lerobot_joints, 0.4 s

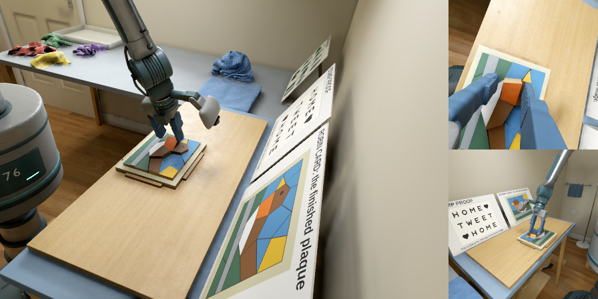R joints -34 35 121 58 21 53, 411 348 81, 0 37 -93, 96 25 10, 45. Torso joints 255. Camera 887 -199 554, -41 71 -58, 83 55 9
{"j1.pos": -33.9, "j2.pos": 35.4, "j3.pos": 120.5, "j4.pos": 58.4, "j5.pos": 21.2, "j6.pos": 53.5, "grip.pos": 50, "t1.pos": 255.0}

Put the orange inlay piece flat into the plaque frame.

{"j1.pos": -34.3, "j2.pos": 36.4, "j3.pos": 120.6, "j4.pos": 62.8, "j5.pos": 20.6, "j6.pos": 49.3, "grip.pos": 50, "t1.pos": 255.0}
